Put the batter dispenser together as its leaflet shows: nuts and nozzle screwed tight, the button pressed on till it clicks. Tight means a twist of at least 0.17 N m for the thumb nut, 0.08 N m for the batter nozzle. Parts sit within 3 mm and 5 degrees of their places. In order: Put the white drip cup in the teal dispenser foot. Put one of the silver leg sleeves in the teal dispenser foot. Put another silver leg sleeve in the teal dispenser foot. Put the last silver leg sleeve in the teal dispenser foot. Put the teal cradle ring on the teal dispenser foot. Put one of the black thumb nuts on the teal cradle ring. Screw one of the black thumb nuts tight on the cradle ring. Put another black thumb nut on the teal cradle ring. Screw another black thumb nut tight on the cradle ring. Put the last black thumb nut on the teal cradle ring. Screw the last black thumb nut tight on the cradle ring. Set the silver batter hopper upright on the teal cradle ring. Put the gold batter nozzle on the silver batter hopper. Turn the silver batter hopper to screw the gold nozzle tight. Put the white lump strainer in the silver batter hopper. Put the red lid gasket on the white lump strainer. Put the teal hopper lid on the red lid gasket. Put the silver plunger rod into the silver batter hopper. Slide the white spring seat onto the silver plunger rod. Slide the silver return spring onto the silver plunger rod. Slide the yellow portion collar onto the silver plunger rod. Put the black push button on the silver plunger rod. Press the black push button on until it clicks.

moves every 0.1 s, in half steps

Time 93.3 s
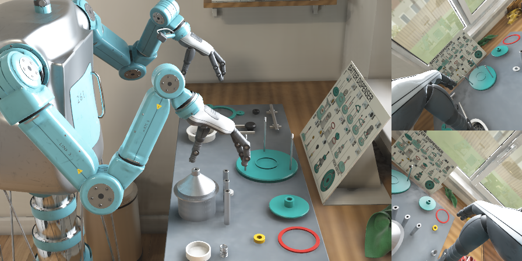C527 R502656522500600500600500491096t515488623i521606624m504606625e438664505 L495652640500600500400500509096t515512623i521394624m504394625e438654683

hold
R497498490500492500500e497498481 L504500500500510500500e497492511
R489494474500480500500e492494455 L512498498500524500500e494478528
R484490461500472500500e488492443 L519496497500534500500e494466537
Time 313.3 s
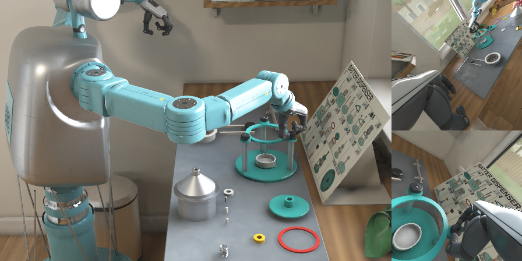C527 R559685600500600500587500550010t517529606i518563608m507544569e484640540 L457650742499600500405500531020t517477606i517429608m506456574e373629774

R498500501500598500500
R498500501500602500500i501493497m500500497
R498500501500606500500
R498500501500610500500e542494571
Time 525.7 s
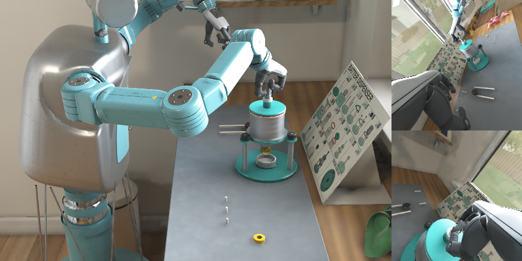C527 R542657610492599515589500546007t518530606i518559608m507544566e484633536 L510650700500600500427500568025t517481607i516426608m506456574e447631764

Rt499500500i500499500
Rt500499500i500501500
Rt500498500i500502500
Rt500497501i500503500
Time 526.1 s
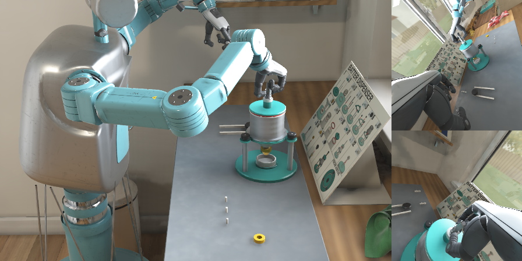C527 R542657610492599515589500546009t517528607i518561608m507544566e484633536 L511650700500600500427500568025t517481607i516426608m506456574e447631764

Rt500496501i500503500
Rt499492500i498510500m500500503
Rt499495499m500500505
Rt500498499m500500506
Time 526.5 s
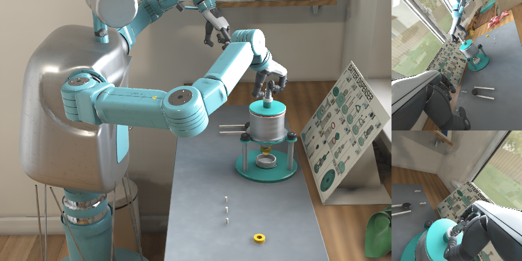C527 R542657610492599515589500546020t517521607i517570608m507544570e484633536 L511650700500600500427500568025t517481607i516426608m506456574e447631764

Rm500500505
R501490502t500501500
R501470502e500478504
R500448496
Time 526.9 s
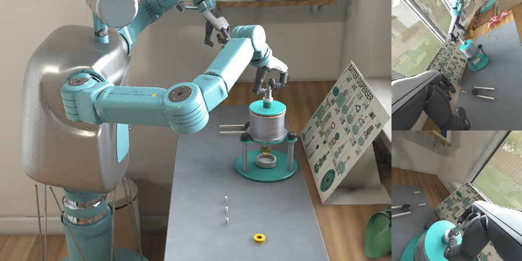C527 R543653610492599515589500546020t517522607i517571608m507544574e484631536 L511650700500600500427500568025t517481607i516426608m506456574e447631764

R496430484
R491440457
R486470422497500499500
R482496397496500497500m500500501
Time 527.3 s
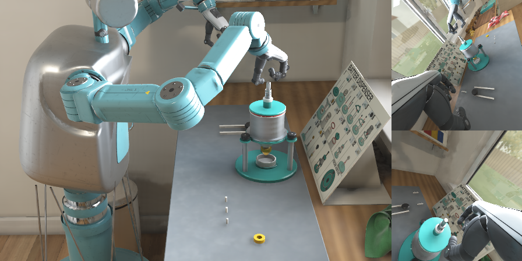C527 R540643598493599514589500546020t517522607i517571608m507544574e481626532 L511650701500600500427500568025t517481607i516426608m506456574e447631764

R478504389496498497500e448510428
R478502389496498500500t500499500
R483498389496500500500
R484500388496500500500i500501500
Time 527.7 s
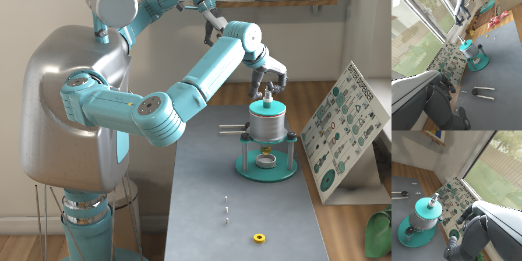C527 R536643574494599511588500547021t517522607i517571608m507544574e470629518 L510650701500600500427500568025t517481607i516426608m506456574e447631764

R484502388495500498500
R484508391
R481516395496500497500
R483536403495500498500t500499500e447514464
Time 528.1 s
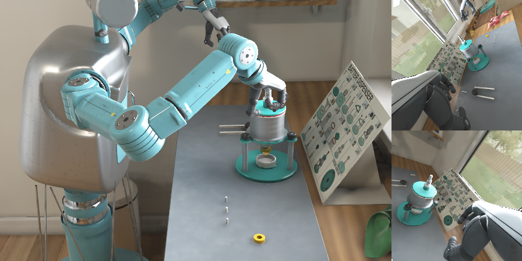C527 R533646551496600509588499547021t517522607i517572608m507544574e459632509 L511650700500600500427500568025t517481607i516426608m506456574e447631764

R487562419495500498500e444520466
R490584438i500501500
R492598450496500500500
R492602455495500498500
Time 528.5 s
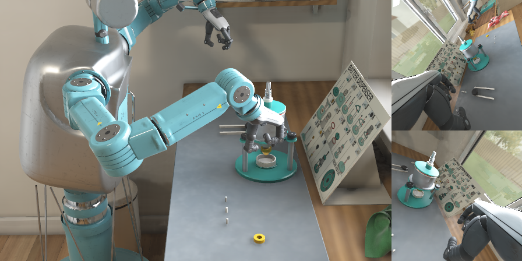C527 R530664538497600505588500547022t517521607i517573608m507544574e448638502 L511650700500600500427500568025t517481607i516426608m506456574e447631764

R492602455496500497500
R492602455496500497500t500499500
R493602456496500497500
R494604458496500497500
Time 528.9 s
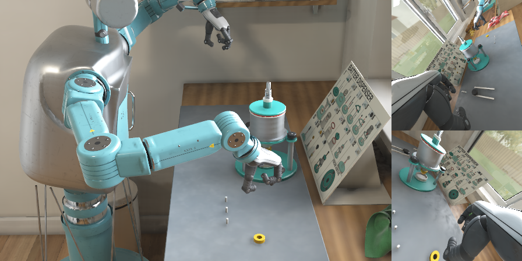C527 R529686528499600503588500547023t517520607i517573608m507544574e440643500 L511650700500600500427500568025t517481607i516426608m506456574e447631764

R494602458496500497500
R492590463
R493570470497502499500
R496544480
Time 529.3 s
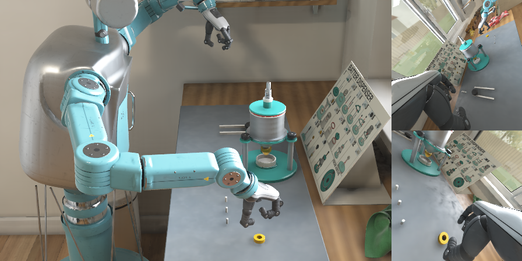C527 R527703521499600501589500546023t517520607i517573608m507544574e437647499 L511650700500600500427500568025t517481607i516426608m506456574e447631764

R498518492497500499500
hold
hold
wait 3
R501498502
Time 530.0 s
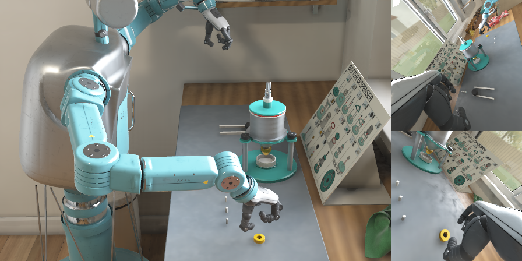C527 R527704521500600500589500546023t517520607i517573608m507544574e437647499 L511650700500600500427500568025t517481607i516426608m506456574e447631764

hold
hold
hold
R498518501
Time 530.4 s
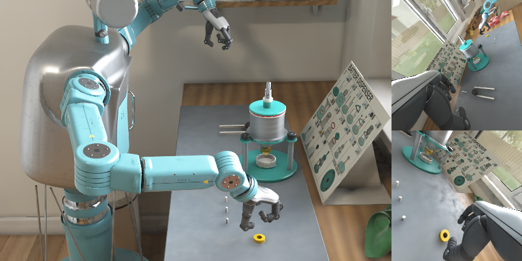C527 R528704521500600500589500546023t517520607i517573608m507544574e437647499 L511650700500600500427500568025t517481607i516426608m506456574e447631764

R497536499e505502502
R499544498
R499540498
R498538501
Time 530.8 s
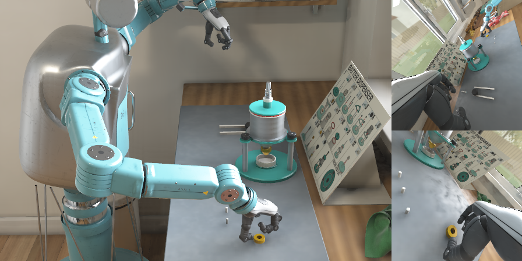C527 R527713521500600500589500546023t517520607i517573608m507544574e438648500 L511650700500600500427500568025t517481607i516426608m506456574e447631764

R500530500
R500518500
hold
R500502500i500501500
Rt500503500i500497500
Rt501509500i501492500
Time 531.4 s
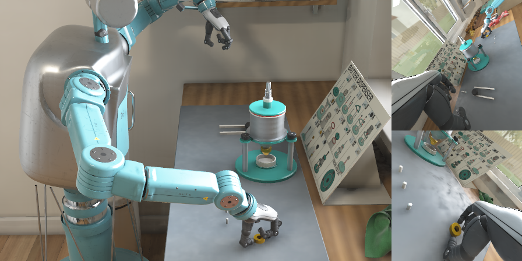C527 R527716521500600500589500546023t517520607i517573608m507544574e438650500 L510650700500600500427500568025t517481607i516426608m506456574e447631764

Rt500512500i501488500
Rt500510500i501490500
Rt500503500i500500499
Rt500497498i500499498m500500499
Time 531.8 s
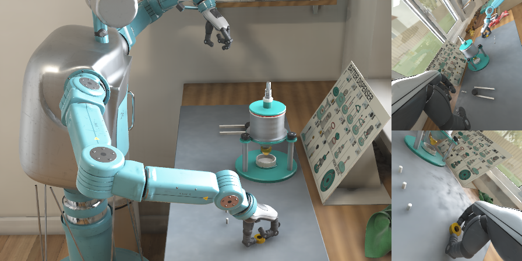C527 R527716521500600500589500546011t517528608i517565608m507544574e438650500 L510650701500600500427500568025t517481607i516426608m506456574e447631764

Rt500498497i501497497m500500497
hold
Rt500502499i500496499m500500497
Rt501503500i500497500m500500497
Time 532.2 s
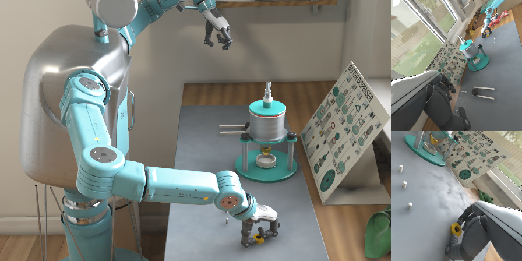C527 R527717521500600500589500546013t517526605i518564606m507544571e438650500 L510650700500600500427500568025t517481607i516426608m506456574e447631764

Rm500500497
Rt500503499i500496499m500500497
Rt500503499i501495499m500500497
Rm500500497
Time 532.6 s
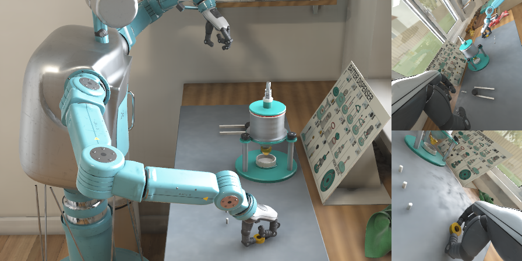C527 R527716521500600500589500546012t518527606i518565607m507544568e438650500 L510650700500600500427500568025t517481607i516426608m506456574e447631764

hold
Rm500500497
hold
hold
Rm500501498
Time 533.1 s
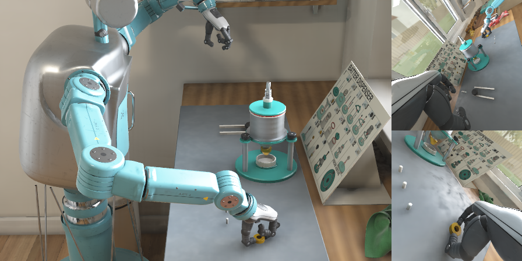C527 R527716521500600500589500546012t518527607i518565608m507544563e438650500 L510650700500600500427500568025t517481607i516426608m506456574e447631764

hold
R500502500
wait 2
R500496500
R498488501
R498474501
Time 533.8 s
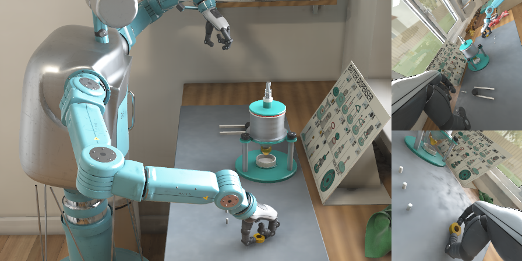C527 R527715521500600500589500546012t518528607i518565608m507545562e438649500 L511650700500600500427500568025t517481607i516426608m506456574e447631764

R498464501
R500462500
R502466499
R502478499
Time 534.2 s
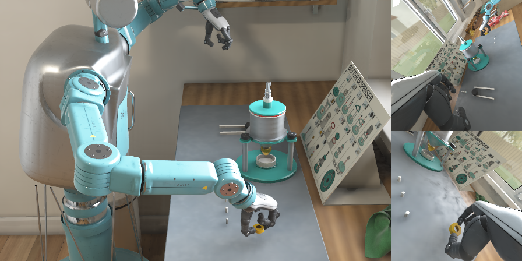C527 R527708521500600500589500546012t518528607i518565608m507545562e437647499 L511650700500600500427500568025t517481607i516426608m506456574e447631764

hold
hold
hold
R503476510
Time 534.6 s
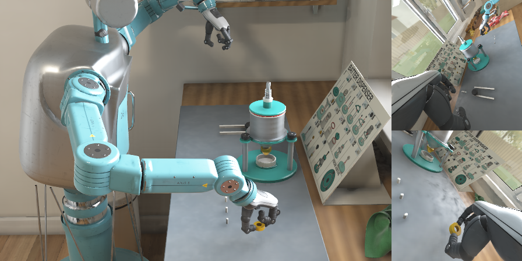C527 R527707521500600500589500546012t518528607i518565608m507545562e437647499 L511650700500600500427500568025t517481607i516426608m506456574e447631764

R507450521
R508424532
R508412537
R507404539
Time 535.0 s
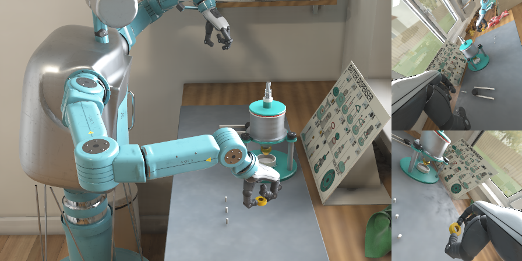C527 R529690528500600500589500546012t518528607i518565608m507545562e438645499 L510650700500600500427500568025t517481607i516426608m506456574e447631764

R506404537
R504404538e523476506
R503406541
R503406541
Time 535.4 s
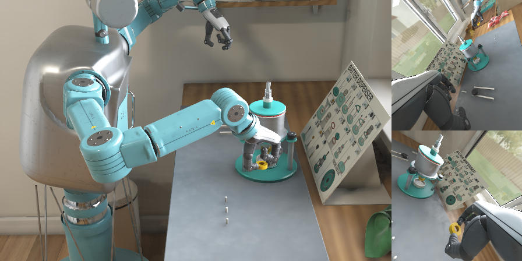C527 R530670536500600500589500546012t518528607i518565608m507545562e443640500 L511650700500600500427500568025t517481607i516426608m506456574e447631764

R505404540
R507404539498500501500
R509406543
R512418557
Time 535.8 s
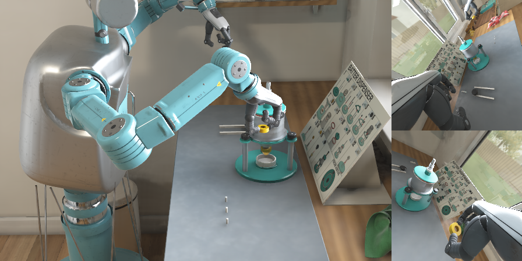C527 R531650545500600499589501546012t518528607i518565608m507545562e452635504 L511650700500600500427500568025t517481607i516426608m506456574e447631764

R516434573e554464535
R517460588
R518482599
R518496603
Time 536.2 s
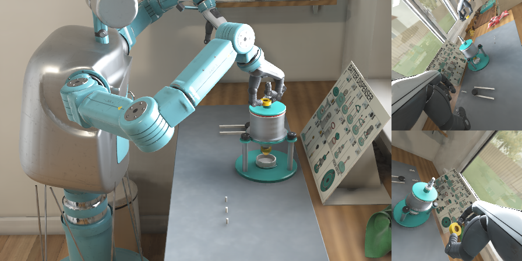C527 R535642564499600499589501546012t518528607i518565608m507545562e464629512 L510650700500600501427500568025t517481607i516426608m506456574e447631764

R519498605
R518498603
R517498602e548480556
R517500602499500498500
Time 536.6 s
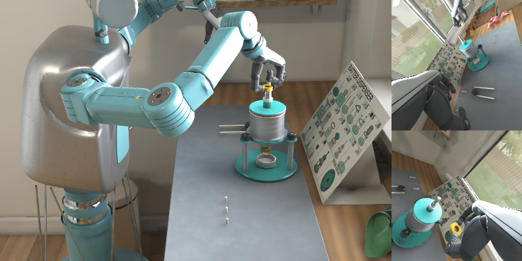C527 R539642586499600499589501546012t518528607i518565608m507545562e475626524 L511650700500600501427500568025t517481607i516426608m506456574e447631764

R517500602
R516502600
R514502592
R509514565
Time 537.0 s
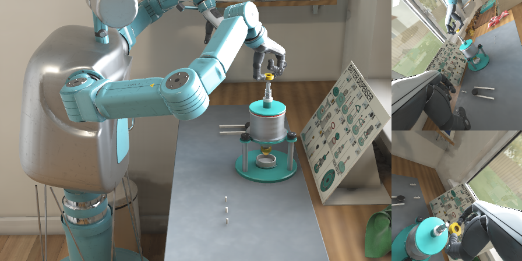C527 R542642606500600498589501546012t518528607i518565608m507545562e484623538 L511650701500600500427500568025t517481607i516426608m506456574e447631764

R505524536
R502520512
L500500500
hold
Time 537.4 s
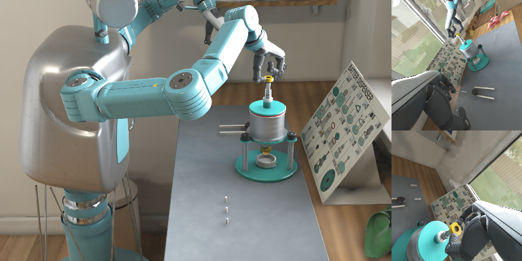C527 R542646609500600498589501546012t518528607i518565608m507545562e486625541 L511650701500600500427500568025t517481607i516426608m506456574e447631764

hold
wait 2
R500506500499500498500
R500514500
R500520500499500498500e495502491
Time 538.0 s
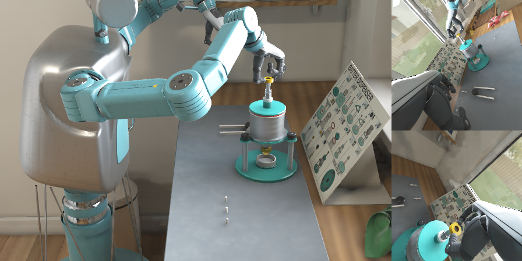C527 R542647609501600498589500546012t518528607i518565608m507545562e485625541 L510650701500600500427500568025t517481607i516426608m506456574e447631764

R500524500e499508494
R500524500e499512494
R500526500
hold
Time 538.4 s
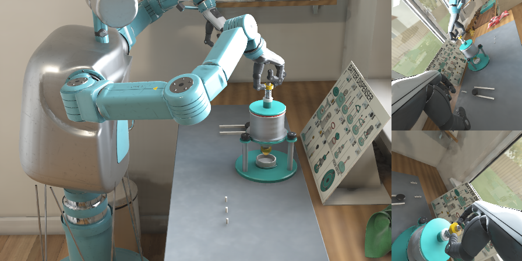C527 R542652609501600498589500546012t518528607i518565608m507545562e485627539 L511650701500600500427500568025t517481607i516426608m506456574e447631764

hold
R500502500
Rt500501499i501494497
Rt500501500i501495498
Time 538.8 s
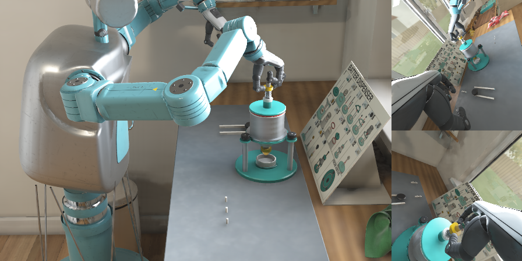C527 R542653609501600498589500546012t518528607i518565608m507545562e485628539 L510650701500600500427500568025t517481607i516426608m506456574e447631764

Ri500498500
Rt500499500i500501500
Ri500502500
Rt500498500i500502500
Rt500497500i500503500
R500500500t499494501i499506500m500500502
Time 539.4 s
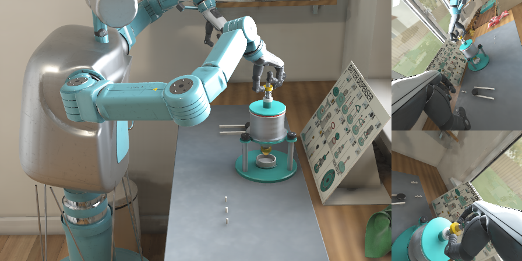C527 R542653609501600498589500546016t518525607i518567608m507545562e485628539 L511650701500600500427500568025t517481607i516426608m506456574e447631764

Rt499494500i499507500m500499506
Rm500498507
Rt499498499m500499507
R500496500m500500506 L502502499500498500500i500499499
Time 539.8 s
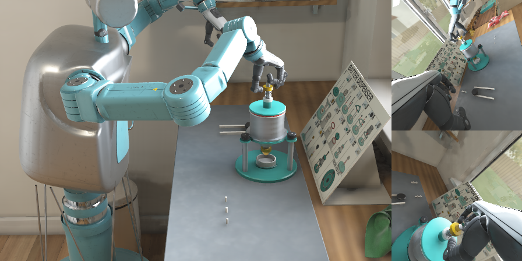C527 R542653609501600498589500546024t517519607i517574608m507543569e485628539 L511650701500600500427500568025t517481607i516426608m506456574e447631764

R500482500 L511520492500488500500
R499466498 L522540482500478500500t500501500
R489456483500498500500m499500501 L527554474500472500500
R473456462500496500500 L529560469500468500500i500499500
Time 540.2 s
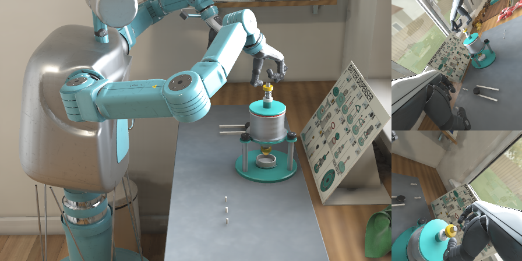C527 R541647608501600498588500547025t517519606i517574608m506543573e485625539 L514657697500600500418500557026t517481607i516425607m506456574e450632763

R456470437501494502500m500500501 L532564467499464498500
R444490419501494502500 L532564467499464498500t499501500
R440502412501492502500e442514415 L533564469500464500500e543504479
R438502413501492502500e435512419 L531564468500466500500i499499500
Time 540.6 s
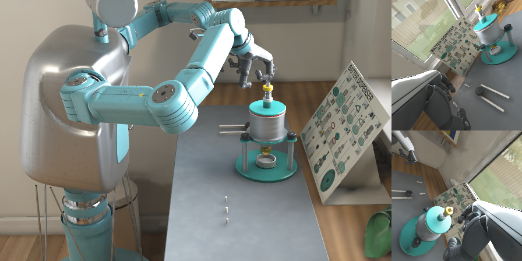C527 R531643593501600499586500551025t517519606i517574608m506543574e475626524 L521671691499600500406499534027t516482607i516424607m506456574e458633759

R439500414501492502500 L532562467499466498500t500501500i500499500
R440500416501492502500 L532564467499464498500t500501500i500498500
R442506415501492502500 L533566469502464499500i500499500
R443516417499492503500 L532566470502464499500t500501500i500499500e556518457
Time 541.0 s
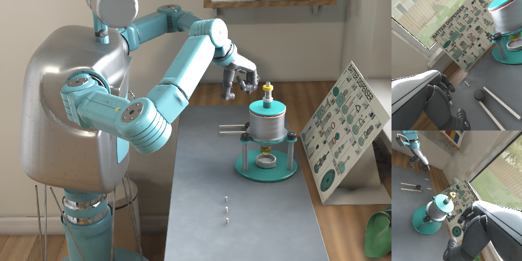C527 R518643575501600500583499556025t517519606i517574608m506543574e460630510 L528685684500600500400500509029t516483607i516423607m506456574e470637752

R444524419499492503500 L533564469500464500500e555520451
R446528422502492504500 L533562469499466498500i500499500e554524444
R454526434 L529556473499470498500
R466520452501496502500 L521544480500476500500t500501500
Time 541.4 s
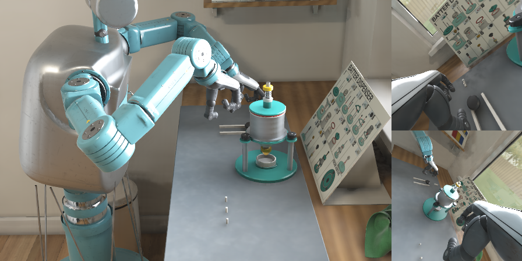C527 R507649559500600500580500560025t517519606i517574608m506543574e441634500 L535698677500600500401500484030t516484607i516422607m506456574e481642741

R481510476 L511526490500486500500
hold
hold
hold
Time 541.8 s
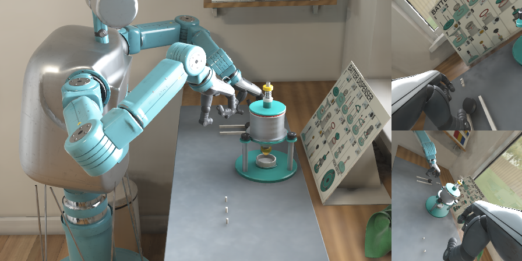C527 R504650556500600500579500561025t517519606i517574608m506543574e437635499 L536701676500600500402500478030t516484607i516422607m506456574e483644738

R500500500 L500518500
L499538498
L501546497
L501542497
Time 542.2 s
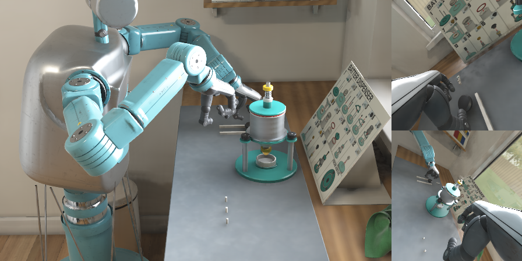C527 R504650556500600500579500561025t517519606i517574608m506543574e437635499 L536707676500600500402500478030t516484607i516422607m506456574e483647737

L500536500
L500530500
L500518500
hold
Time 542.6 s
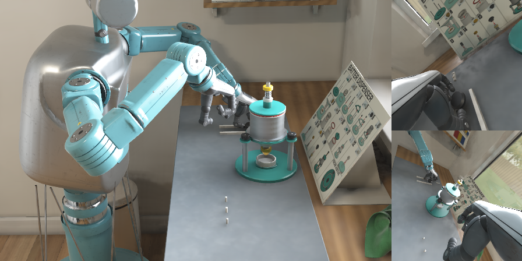C527 R504650556500600500579500561025t517519606i517574608m506543574e437635499 L536714676500600500402500478030t516484607i516422607m506456574e483650737

L500500500
Lt500498499i500503500
Lt501492499i501508500
Lt501488499i501512500
Lt501489500i501512500
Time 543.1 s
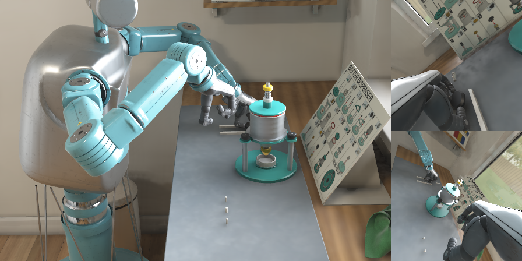C527 R504650556500600500579500561025t517519606i517574608m506543574e437635499 L536714676500600500402500478022t517479606i517428608m506456574e483650737

Lt500499500i500500499
Lt500499499i501503498m500500498
Lt500495497i501506496m500500497
Lt500494498i501508497m500500497
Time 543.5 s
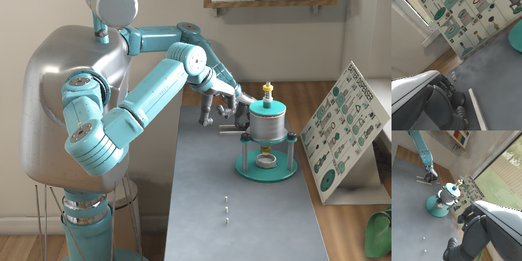C527 R504650556500600500579500561025t517519606i517574608m506543574e437635499 L536714676500600500402500478021t516478606i517429607m506456572e483650737

Lt500493498i501510497m500500497
L500494500t501492498m500500497
L500486500m500500497
L501472502m500500497e501480502
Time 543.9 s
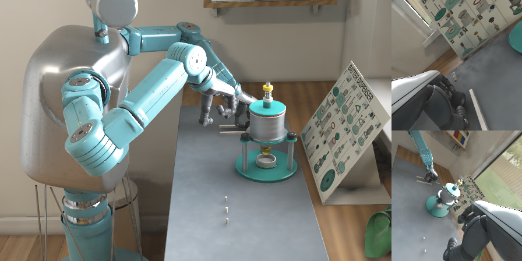C527 R504650556500600500579500561025t517519606i517574608m506543574e437635499 L536712676500600500402500478020t517478607i517430607m506456569e483650737

L501464502
L501462502t500491497i501508498m500500497
L500466500
L500478500m500500497
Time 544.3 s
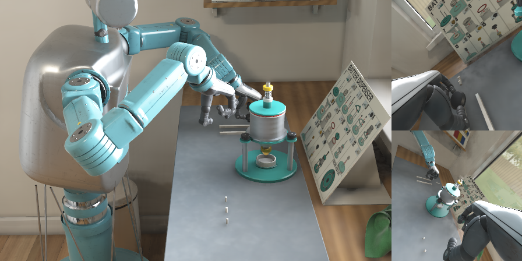C527 R504650556500600500579500561025t517519606i517574608m506543574e437635499 L537705676500600500402500478020t517478607i517429607m506456565e483645738

hold
hold
Lm500499499
L499496498
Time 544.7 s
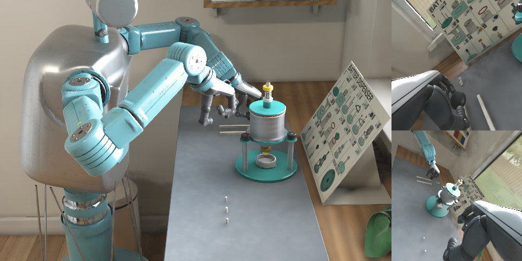C527 R504650556500600500579500561025t517519606i517574608m506543574e437635499 L537704676500600500402500478021t517478607i517429607m506456563e483645738

L500474491500502500500
L501448484500504500500
L501424477501506502500e511460487
L502410470501506502500e515452481
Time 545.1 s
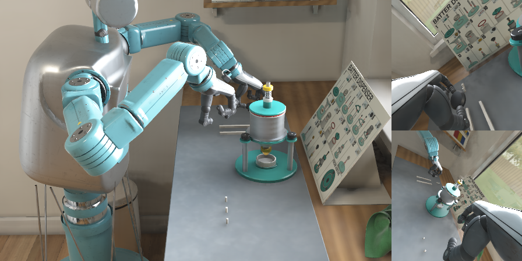C527 R504650556500600500579500561025t517519606i517574608m506543574e437635499 L537691672499600500402499481021t517478607i517429607m506455563e484640737

L501402468501506502500e514450479
L500400466500506500500e513454477
L501400468500508500500e511452474
L504398469501508502500e510450472
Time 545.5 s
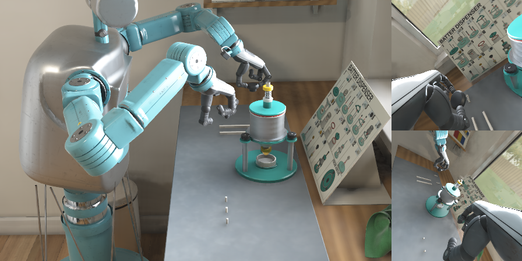C527 R504650556500600500579500561025t517519606i517574608m506543574e437635499 L537670665499600500401499486021t517478607i517429607m506455563e487630732

L505398470499506503500e507448471
L503400471498506501500e505448470
L502402465500508500500
L502408456500508500500
